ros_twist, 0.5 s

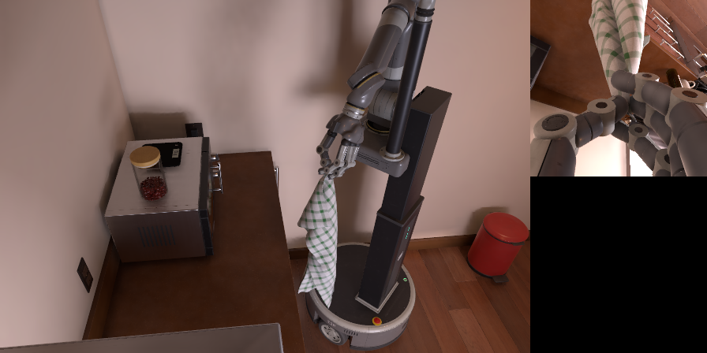R -7 528 1404, 7 46 -89, -99 17 1, 0, tips 0 -2 172, 30 1 174, 0 19 180, -30 0 173. Camera -479 1373 2166, 50 -58 -64, -77 -64 -1

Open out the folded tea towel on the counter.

twist: {linear: {x: 0.000, y: 0.000, z: 0.000}, angular: {x: 0.00, y: 0.00, z: 0.00}}
gripper: {position: 0.000}
thumb: {thumb_x: 0.000, thumb_y: 0.000, thumb_z: 0.000}
index: {index_x: 0.000, index_y: 0.000, index_z: 0.000}
middle: {middle_x: 0.000, middle_y: 0.000, middle_z: 0.000}
ring: {ring_x: 0.000, ring_y: 0.000, ring_z: 0.000}
